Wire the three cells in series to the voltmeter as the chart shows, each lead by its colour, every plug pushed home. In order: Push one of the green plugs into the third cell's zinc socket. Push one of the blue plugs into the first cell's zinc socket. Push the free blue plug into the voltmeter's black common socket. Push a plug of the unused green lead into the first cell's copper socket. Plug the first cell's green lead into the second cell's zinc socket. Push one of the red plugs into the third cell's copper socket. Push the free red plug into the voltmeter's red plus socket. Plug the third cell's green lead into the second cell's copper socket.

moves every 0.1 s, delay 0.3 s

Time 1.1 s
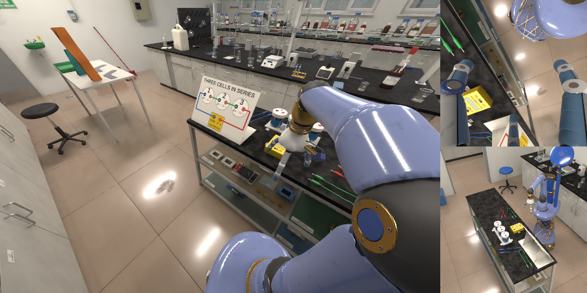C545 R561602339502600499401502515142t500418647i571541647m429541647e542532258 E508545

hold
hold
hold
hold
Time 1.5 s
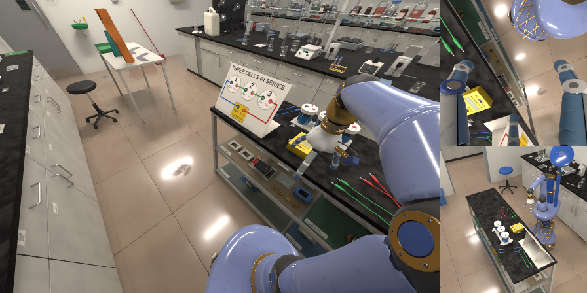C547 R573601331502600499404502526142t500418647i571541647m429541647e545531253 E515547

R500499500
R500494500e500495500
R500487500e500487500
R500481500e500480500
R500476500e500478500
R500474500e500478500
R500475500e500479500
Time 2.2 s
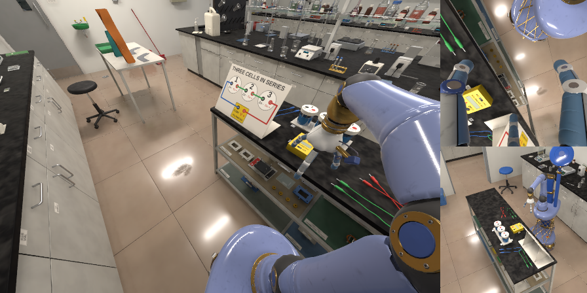C547 R573600331502600499404502526142t500418647i571541647m429541647e545530253 E515547

R500478500e500479500
R500479500e500479500
R500480500e500479500
R500479500e500479500
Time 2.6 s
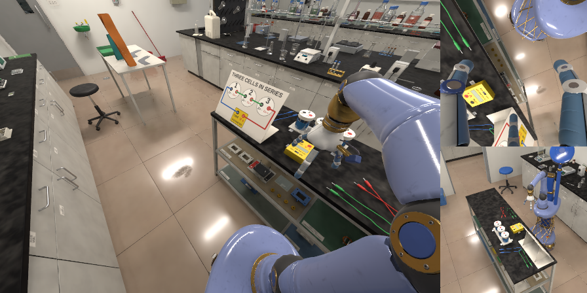C547 R573599331502600499404502526142t500418647i571541647m429541647e545530253 E515547

R500480500e500479500
R500479500e500479500
R500480500e500479500
R500484500e500479500
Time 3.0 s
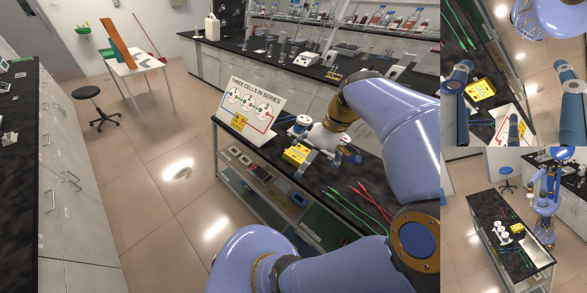C547 R573599331502600499404502526142t500418647i571541647m429541647e545531253 E515547

R501491500e500485500
hold
R500499500
hold
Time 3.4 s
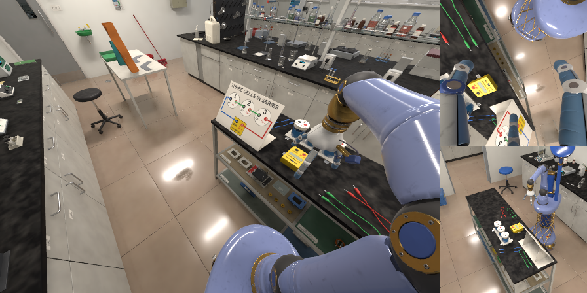C547 R573599331502600499404502526142t500418647i571541647m429541647e545530253 E515547

hold
hold
hold
hold
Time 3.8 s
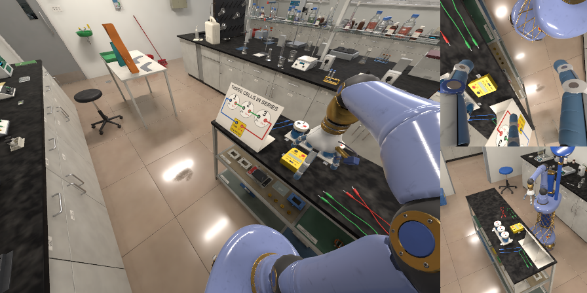C547 R573601331502600499404502526142t500418647i571541647m429541647e545531253 E515547

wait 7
B502501497
B506504488
B513508475
B521512461
B528515449
B533518439
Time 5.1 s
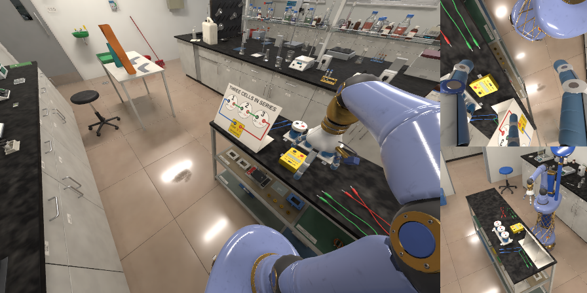C547 R573601331502600499404502526142t500418647i571541647m429541647e545531252 E515547

B537520432
B540522426
B542522423
B542522423
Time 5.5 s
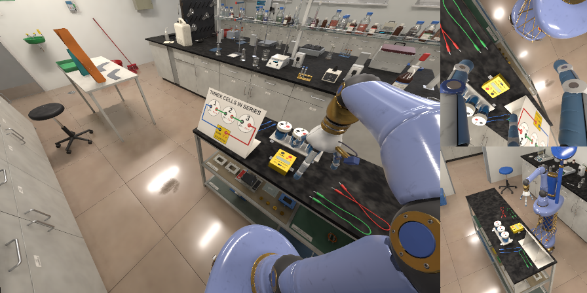C547 R573601331502600499404502526142t500418647i571541647m429541647e545531253 E515547

B540522426
B538521431
B534518439
B528515449
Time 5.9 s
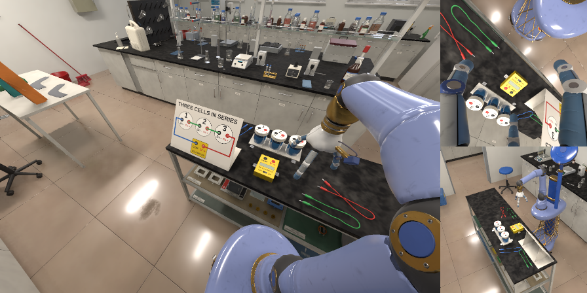C547 R573601331502600499404502526142t500418647i571541647m429541647e545531251 E515547

B521512460
B514509473
B507504487
hold
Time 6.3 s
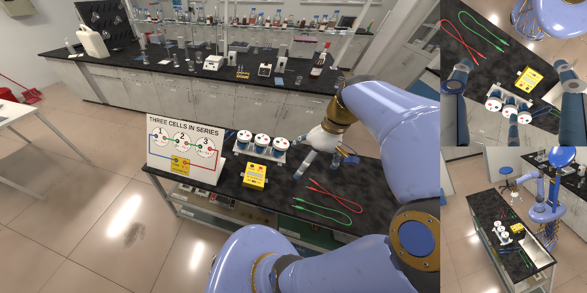C547 R573601331502600499404502526142t500418647i571541647m429541647e545531252 E515547

hold
hold
hold
hold
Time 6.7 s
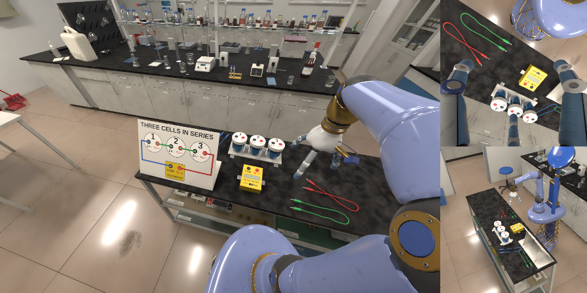C547 R573601331502600499404502526142t500418647i571541647m429541647e545531253 E515547

R502505499500503501500t500502500i499499500m501499500
R504511499501506503500t500507500i494497500m506497500
R509519498501510506500t500512500i490494500m510494500
R512526496501514508500t500511500i490495500m510495500
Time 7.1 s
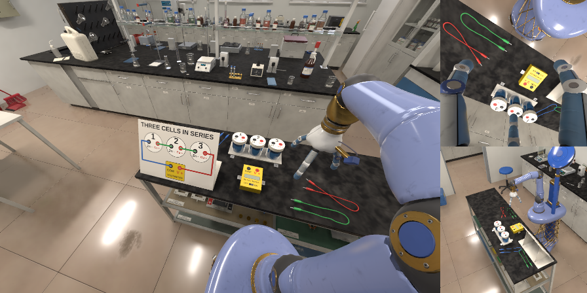C547 R573601331502600499404502527142t500418647i571541647m429541647e545531253 E515547

R516535495501519511500t500509500i491495500m509495500
R520543493501522513500t500506500i491495500m509495500
R523549492500525514500t500505500i491494500m509495500
R523553492499526515500t500505500i491495500m509495500
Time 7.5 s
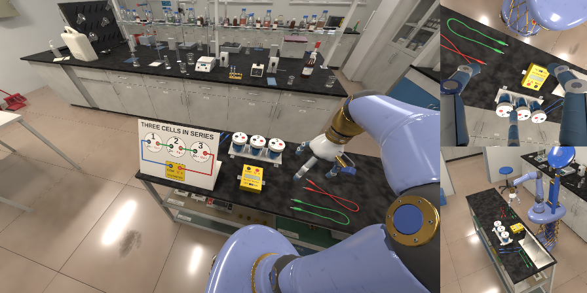C547 R578610331492600501410493543123t500431647i560535647m440535647e546531255 E515547

R524554492497526516500t500506500i491495500m509495500
R525554492496526517500t500507500i490495500m509494500
R524551492495525516500t500508500i490494500m509494500
R521548493495523515500t500508499i490494496m510494496
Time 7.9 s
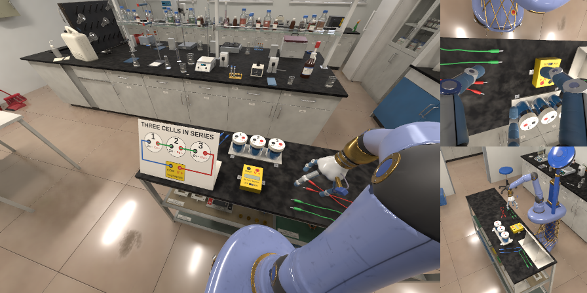C547 R588632327472596506435476572102t500438647i550529647m450529647e553533267 E515547

R517541494495519513500t500508499i490494491m510494492
R514533495496515511500t500508500i490494488m510494489
R510522497497510507500t500510497i490494489m511494489
R507514498498506505500t500512493i490494494m510495493
